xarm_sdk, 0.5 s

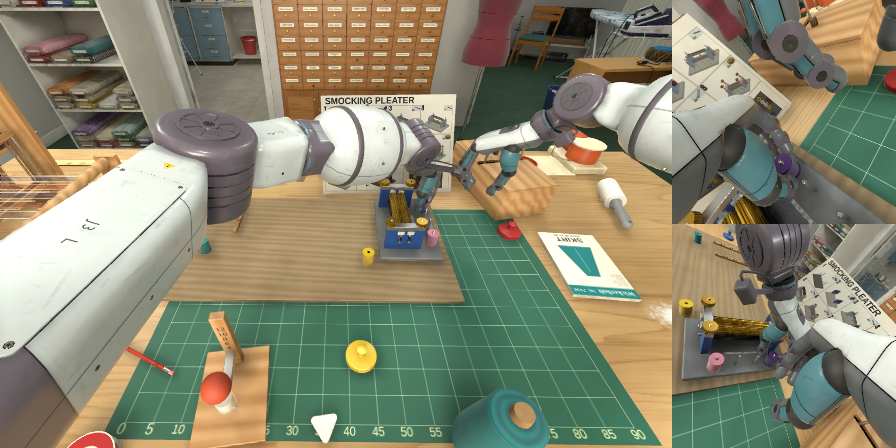R 818 -358 164, 1 0 -100, 64 76 1, 31, tips 21 32 153, 34 83 155, 9 84 154. L 891 -249 58, 0 0 -100, -87 50 0, 29, tips 21 -33 153, 34 -83 155, 9 -82 154. Base. Head 0 41. Camera 193 0 584, 75 0 -66, 0 -100 0
right.set_servo_cartesian([817.7, -357.7, 163.9, 179.6, 0.3, 139.9])
right.set_gripper_position(218)
right.move_thumb(21.4, 32.4, 153.5)
right.move_index(34.1, 83.1, 154.7)
right.move_middle(9.0, 83.7, 154.3)
left.set_servo_cartesian([890.9, -249.4, 57.6, -179.9, 0.1, -119.9])
left.set_gripper_position(206)
left.move_thumb(20.7, -33.1, 153.0)
left.move_index(34.0, -82.9, 154.6)
left.move_middle(8.6, -81.9, 154.2)
base.move(0.0, 0.0, 0.0)
head.move(0.0, 41.4)

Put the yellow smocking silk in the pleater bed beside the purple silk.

right.set_gripper_position(219)
right.move_thumb(20.7, 31.6, 153.5)
right.move_index(34.0, 83.6, 154.6)
right.move_middle(9.0, 83.6, 154.2)
left.set_servo_cartesian([891.7, -249.0, 95.6, -179.9, 0.1, -119.9])
left.set_gripper_position(218)
left.move_thumb(20.9, -32.4, 153.0)
left.move_index(34.0, -83.4, 154.6)
left.move_middle(8.6, -82.4, 154.2)
head.move(0.0, 41.5)
